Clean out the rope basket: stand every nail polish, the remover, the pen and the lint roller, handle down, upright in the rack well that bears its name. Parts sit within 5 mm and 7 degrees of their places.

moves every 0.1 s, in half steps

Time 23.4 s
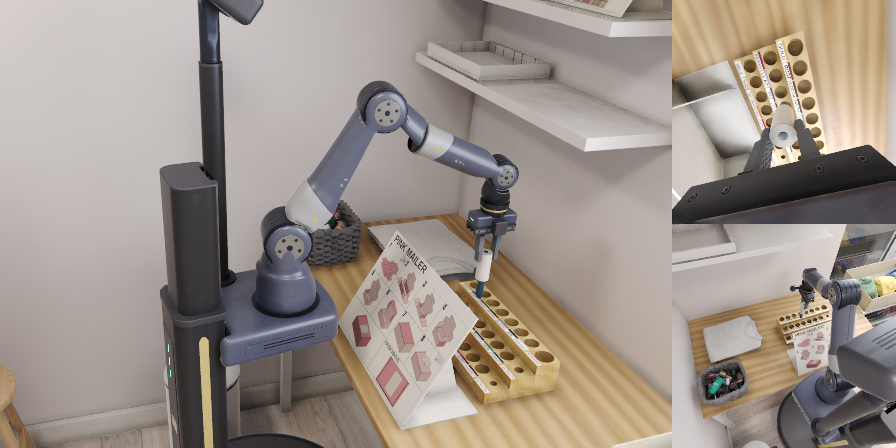C526 R604700617500600500595500532033e531601603

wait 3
R498498501
R496498501
hold
hold
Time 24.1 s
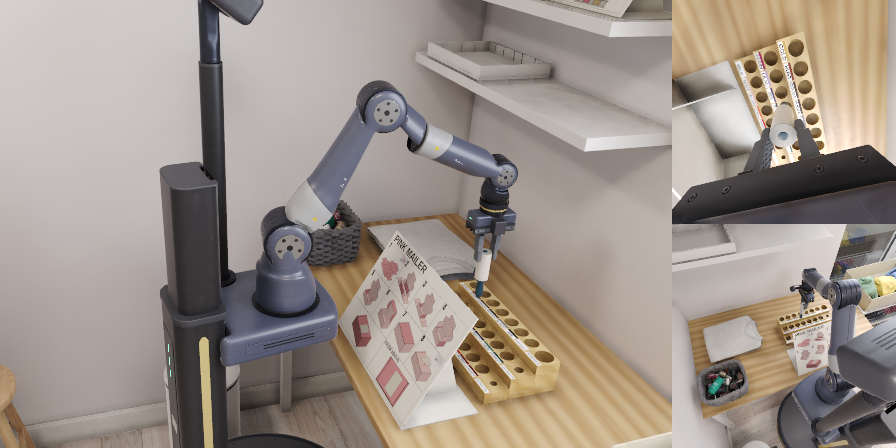C526 R604700617500600500595500532033e530601603

hold
R502500491
R505500480
R509502464
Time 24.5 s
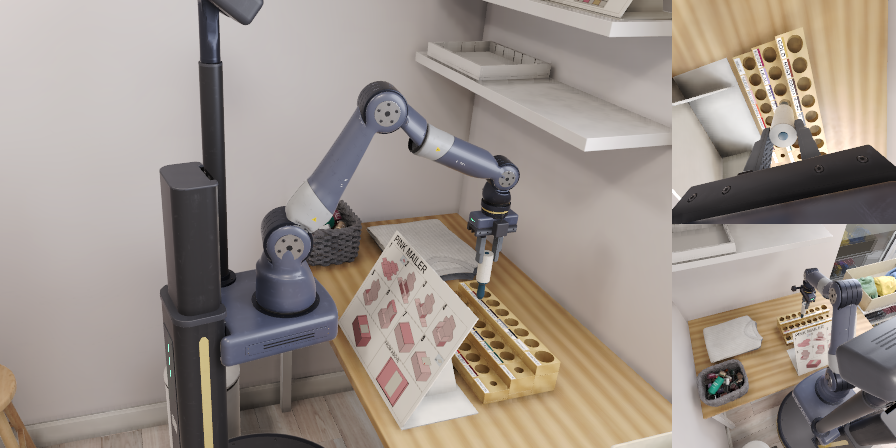C526 R605700614500600500595500532033e531601602

R513504452
R518506439
R520508430
R521506427
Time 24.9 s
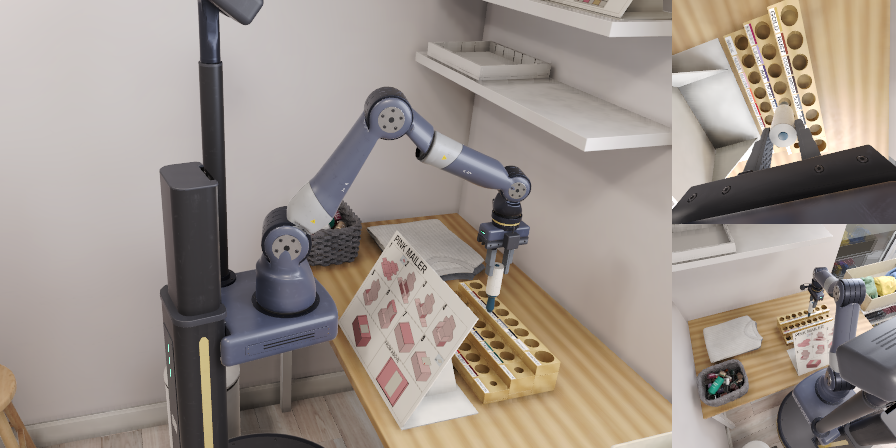C526 R609702601500600500595500532033e534603597

R521506427
R521508427
R521508429
R521508427
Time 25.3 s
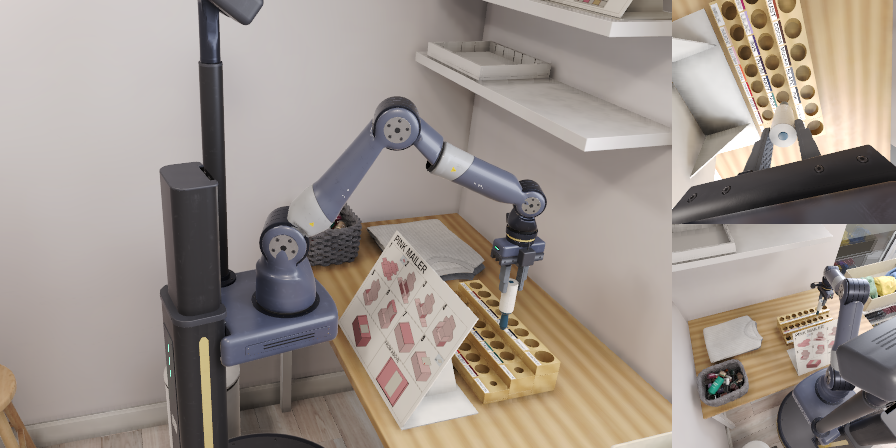C526 R614704585500600500595500532033e538606591

R521508427
R520508430
R520508432499500502500
R517512443
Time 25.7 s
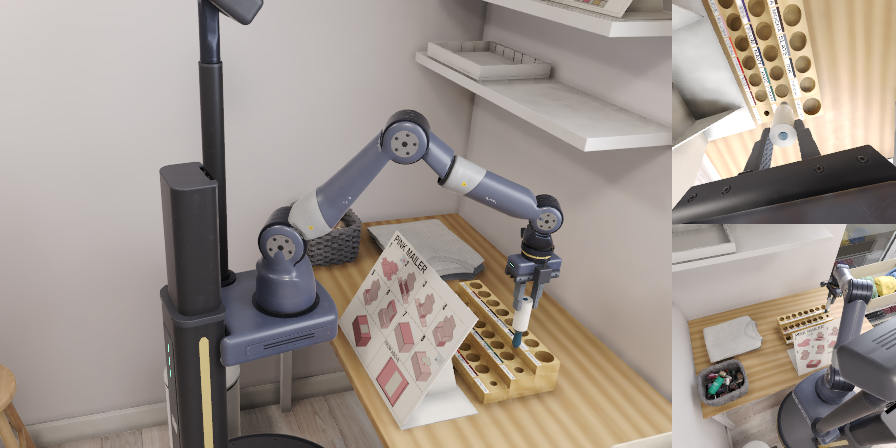C526 R619706570498600500595502532033e543611584

R513518457
R507522473
R503524482
R500524494
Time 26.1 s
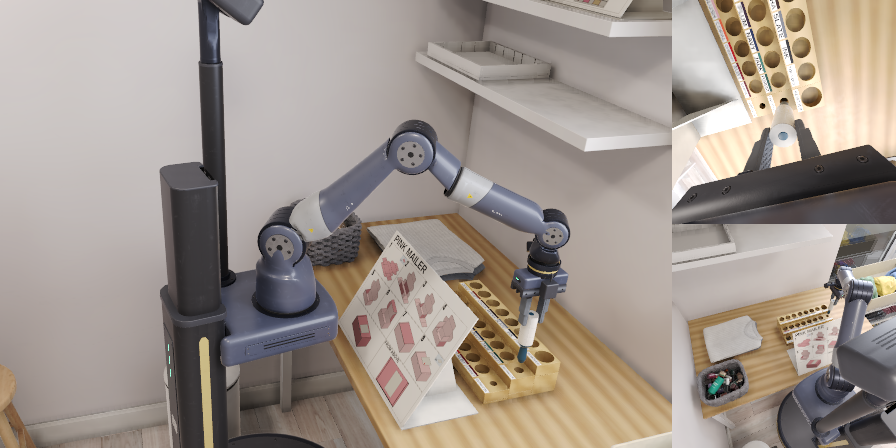C526 R620711564498600500595502532033e547615580

R498522499
R498516501
R498508501
R498502501
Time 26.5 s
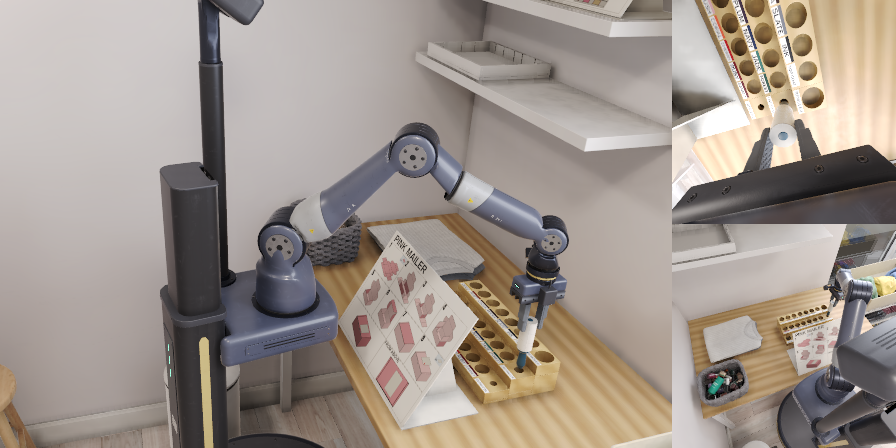C526 R620714564498600500595502532033e548617580

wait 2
R498500499
hold
R498504501
R498506501
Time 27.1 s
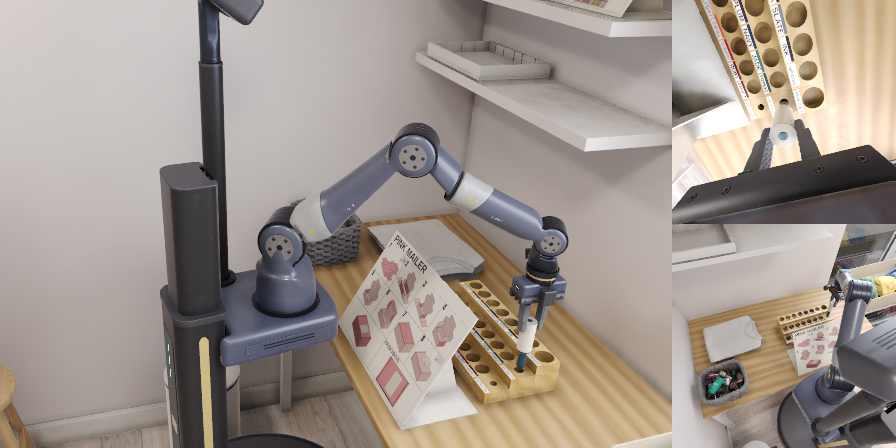C526 R620715564498600500595502532033e548617580

R498508501
R498508501
R498510501
R498510501
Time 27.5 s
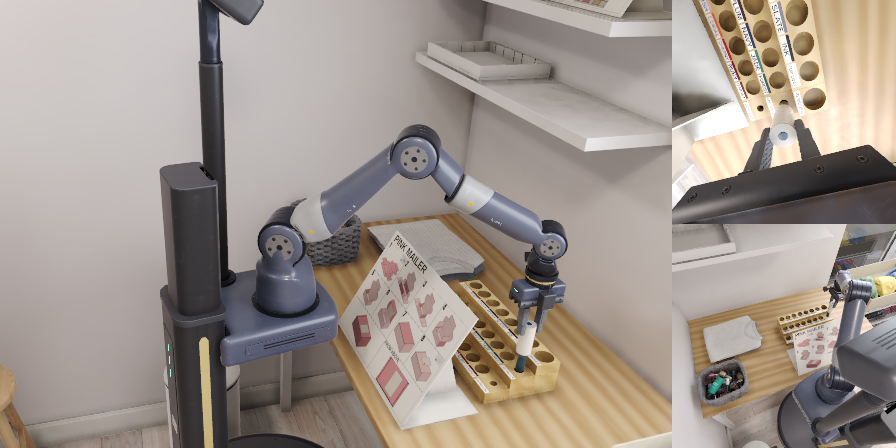C526 R620717564498600500595502532033e549618580

R498510501
R498510501
R498510501
R498508501
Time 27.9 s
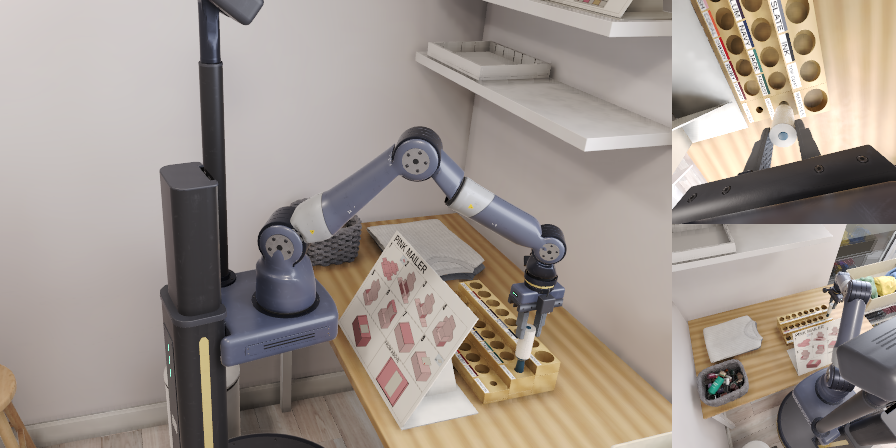C526 R620720564498600500595502532033e550619579

R498508501
R498510501
R500510500
R500508500
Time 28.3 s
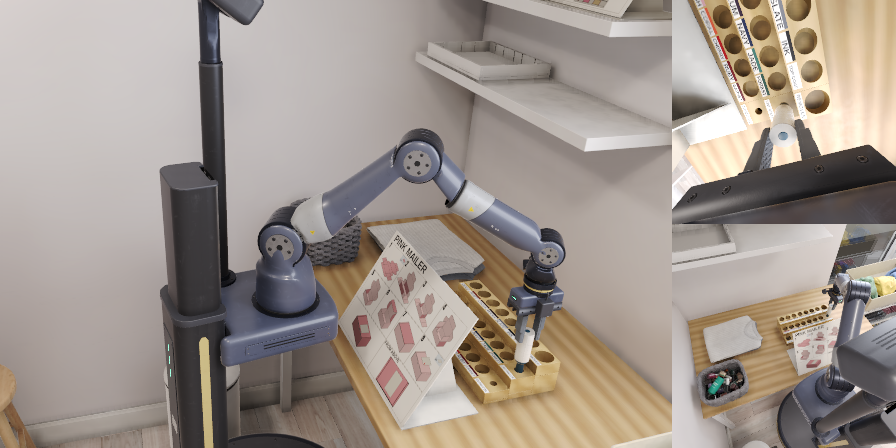C526 R620722564498600500595502532033e550620579

R498508501
R498510501
R498510501
R498510499
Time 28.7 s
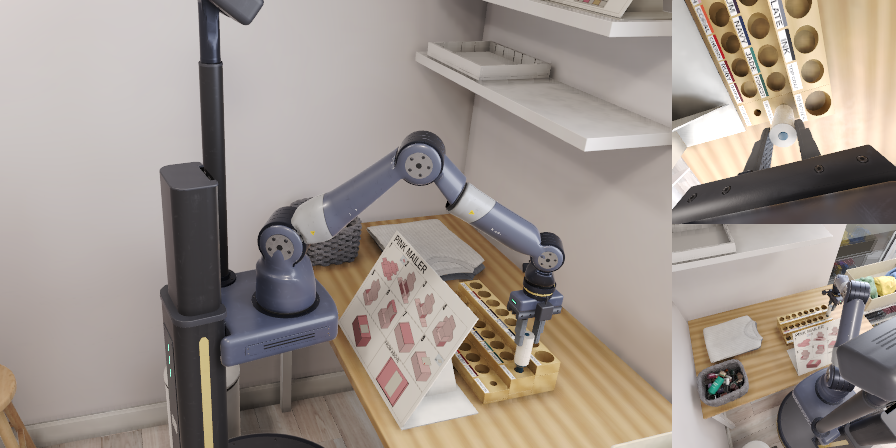C526 R620725564498600500595502532033e551621579

R498510499
R498510501
R498508501
R498508501
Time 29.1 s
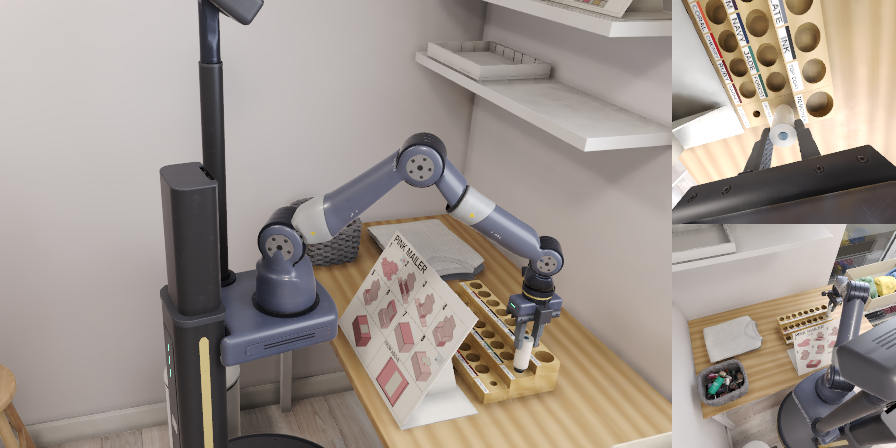C526 R620727564499600500595501532033e552622579

R498498501
hold
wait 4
R498498499502500499524
hold
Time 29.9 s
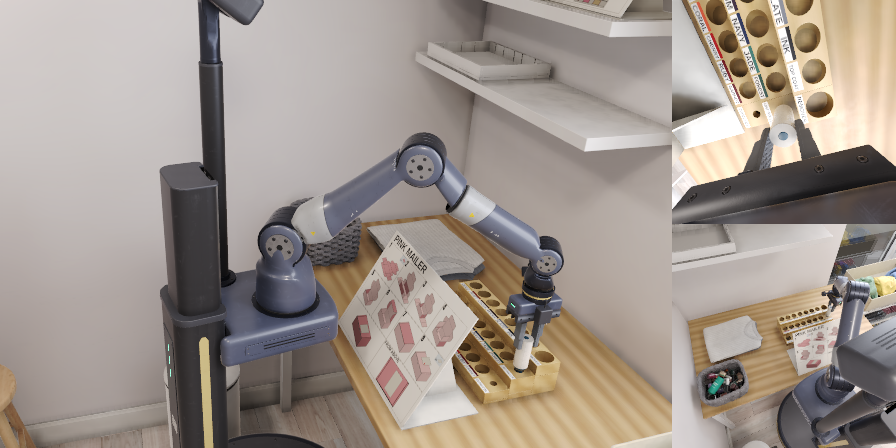C526 R620727564498600500595501532033e552622579

hold
hold
hold
hold
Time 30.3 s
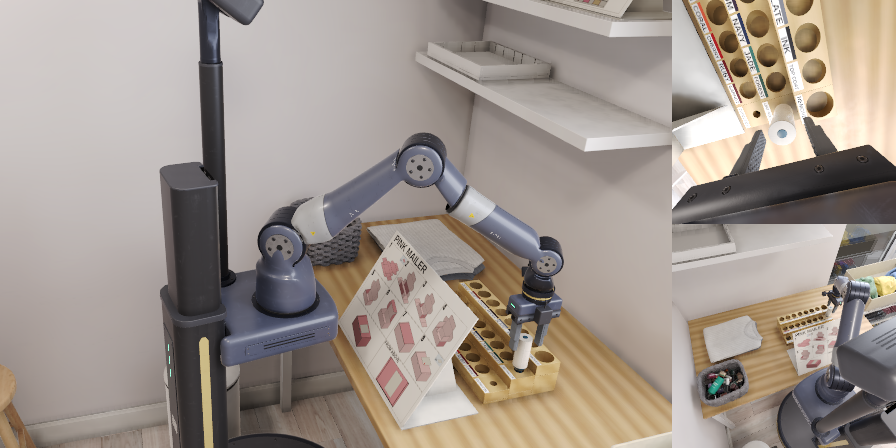C526 R620727564499600501595501532056e552622579

R500494500
R498482501
R498468501
R498454501
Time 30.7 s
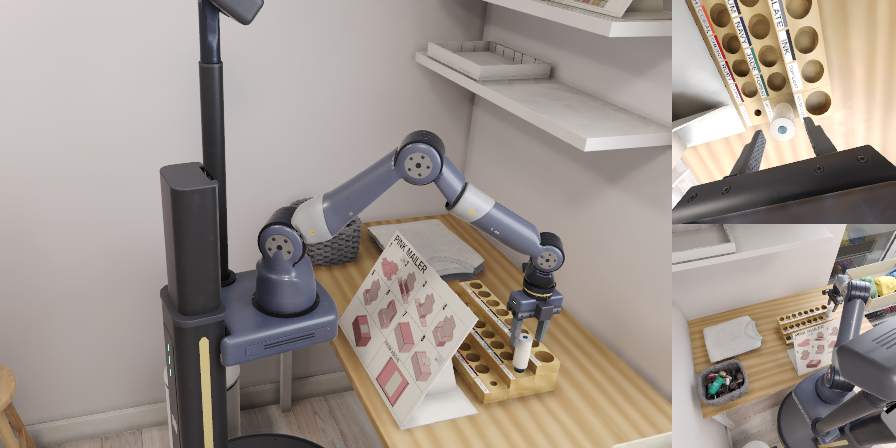C526 R620723564499600501595501532056e551620579

R498450501
R498458501
R498474501
R498488501
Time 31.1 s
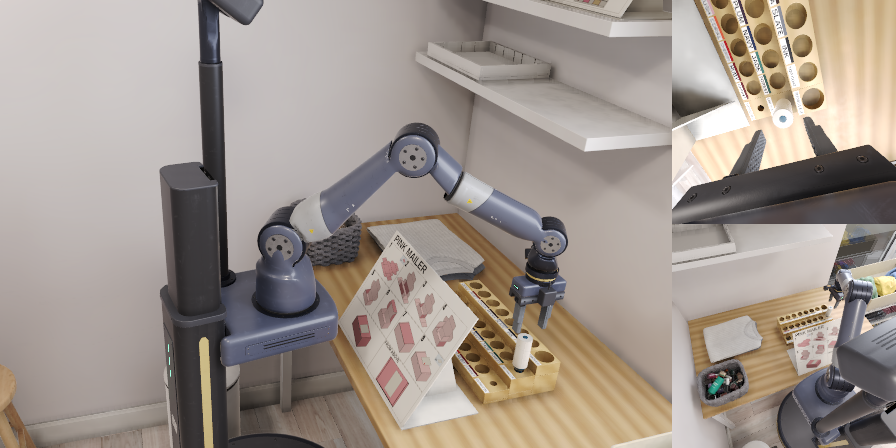C526 R620715564499600501595501532056e548617580

hold
hold
R496496507
R493490519
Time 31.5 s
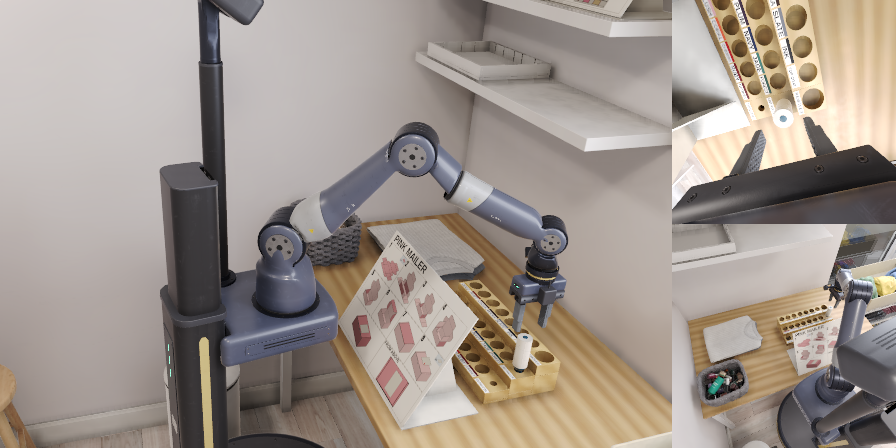C526 R620714565499600501595501532056e547616580

R488482539499498498500
R483476557499496498500
R476472569
R473472574500496500500
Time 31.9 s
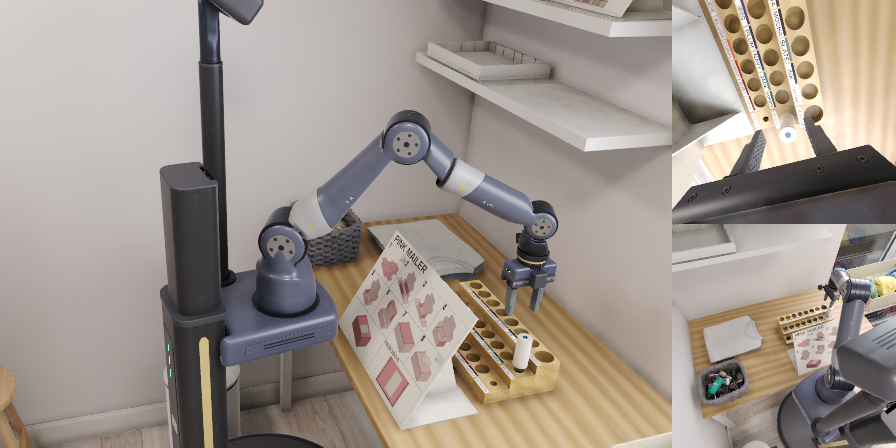C526 R617710576499600500594501534056e543611586

R469470580499494498500
R467470580499494498500
R464474579500494500500
R464478579
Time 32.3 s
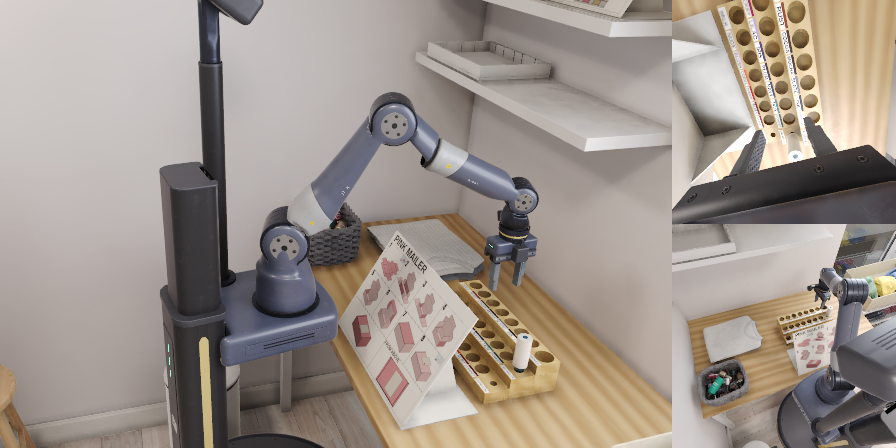C526 R610704594500600499593500538056e536604594

R465482581502496499500
R468486578502494499500
R469488580500492500500
R469490582500492500500
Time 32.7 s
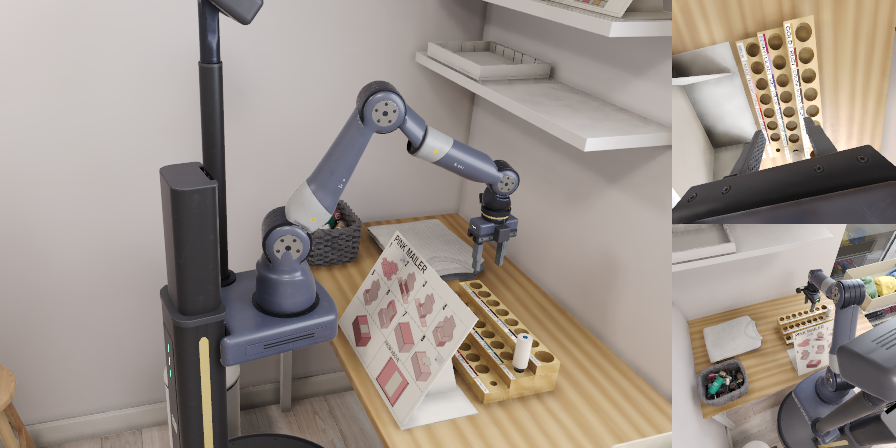C526 R603701611501600500591500542056e529600601

R472492585502494499500
R474496584502494501500
R470498585500492500500
R468498584500492500500
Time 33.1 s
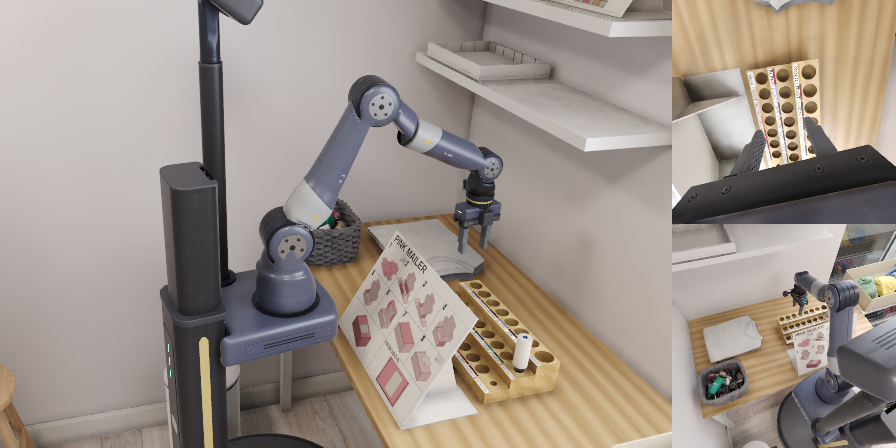C526 R598700628501600500589500546056e526599608

R463498583500492500500
R460498580502492499500
R458498579502492499500
R455498577501492502500
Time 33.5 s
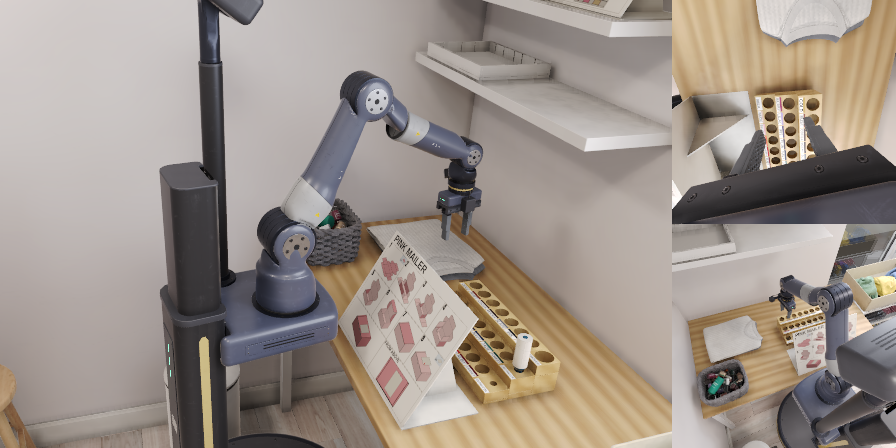C526 R588699649501600500586499552056e522599615

R452500574501494502500
R450500572502494499500
R448502573502492499500
R446502572500492500500
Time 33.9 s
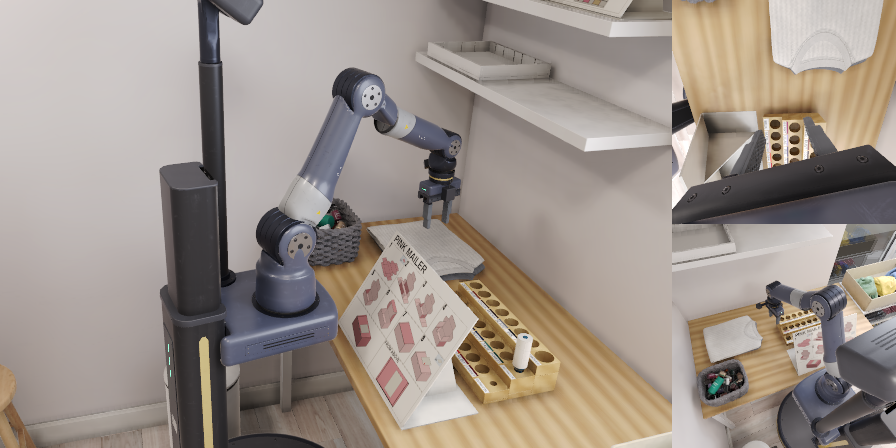C526 R578700665501600500583499556056e518599622

R447504569500492500500
R449504569499492498500
R451506568499492498500
R449506569499492498504
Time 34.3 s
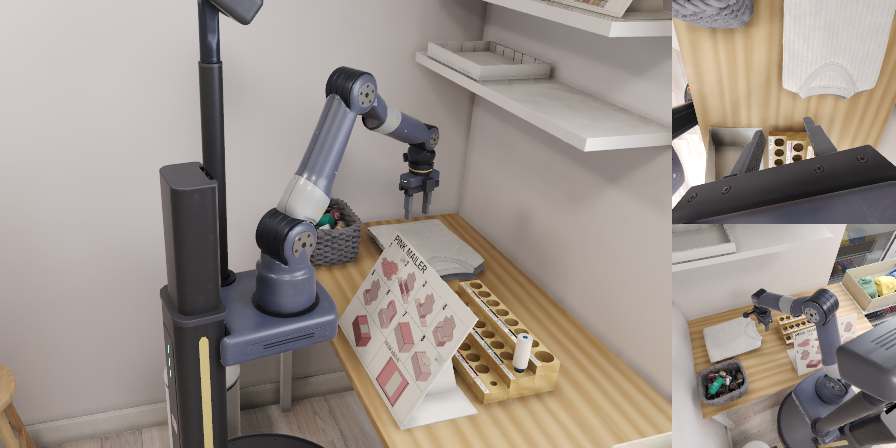C526 R566701681502600499579499561056e514600629

R449510569499492498500
R448512567499492498500
R449512569499492496500
R449514569499492496500
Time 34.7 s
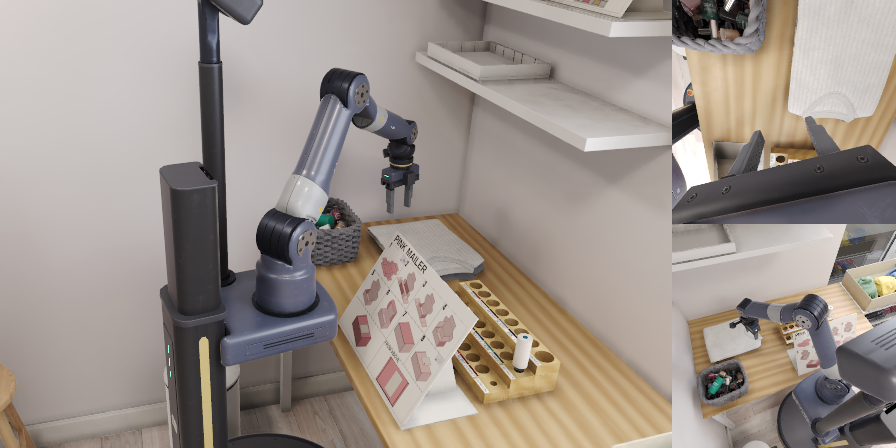C526 R555704696505600498575498566060e511603637

R447518571498492494500
R446520567498492494500
R444520566500492494504
R443520564501492496500
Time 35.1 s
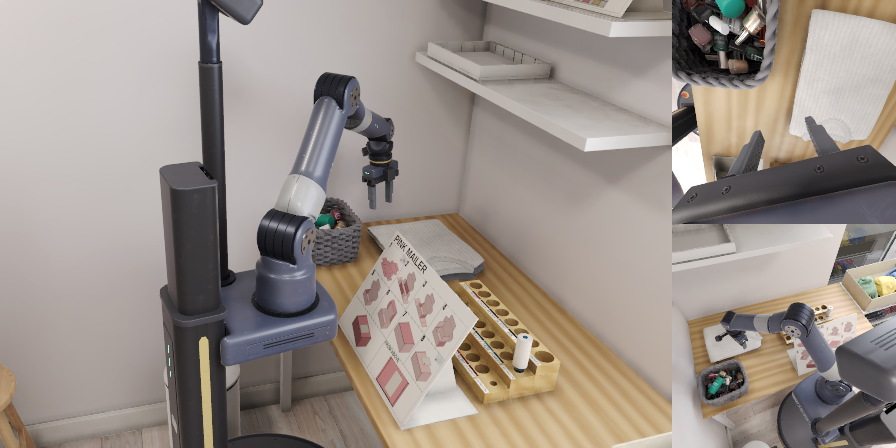C526 R543708712509600496571496570061e506608647

R440520561501492496500
R439520557500492494500
R437520555500494494500
R436520552503494495500
